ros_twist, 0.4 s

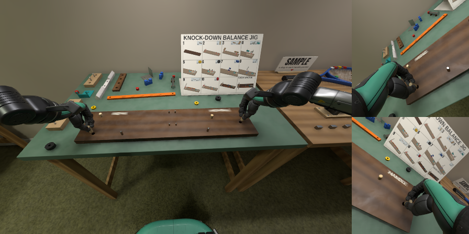R 492 -302 67, 0 0 -100, 100 -1 0, 3, tips 15 38 124, 21 54 125, 4 58 125, -12 51 122, -28 54 109. L 460 299 67, 0 0 -100, -100 1 0, 5, tips 15 -37 124, 21 -56 125, 4 -57 125, -12 -51 121, -28 -53 109. Base. Head -3 38. Camera 147 -5 430, 69 -4 -72, -5 -100 1

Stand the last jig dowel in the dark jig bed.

right_twist: {linear: {x: -0.002, y: 0.002, z: -0.009}, angular: {x: -0.04, y: -0.05, z: 0.00}}
right_gripper: {position: 0.001}
right_thumb: {thumb_x: -0.002, thumb_y: -0.005, thumb_z: 0.002}
right_index: {index_x: 0.000, index_y: 0.000, index_z: 0.000}
right_middle: {middle_x: 0.000, middle_y: 0.000, middle_z: 0.000}
right_ring: {ring_x: 0.000, ring_y: 0.000, ring_z: 0.000}
right_little: {little_x: 0.000, little_y: 0.000, little_z: 0.000}
left_twist: {linear: {x: 0.001, y: 0.003, z: -0.009}, angular: {x: 0.00, y: 0.00, z: 0.02}}
left_gripper: {position: 0.000}
left_thumb: {thumb_x: 0.000, thumb_y: 0.000, thumb_z: 0.000}
left_index: {index_x: 0.000, index_y: 0.000, index_z: 0.000}
left_middle: {middle_x: 0.000, middle_y: 0.000, middle_z: 0.000}
left_ring: {ring_x: 0.000, ring_y: 0.000, ring_z: 0.000}
left_little: {little_x: 0.000, little_y: 0.000, little_z: 0.000}
cmd_vel: {linear: {x: 0.000, y: 0.000}, angular: {z: 0.000}}
head: {pan: 0.00, tilt: 0.00}
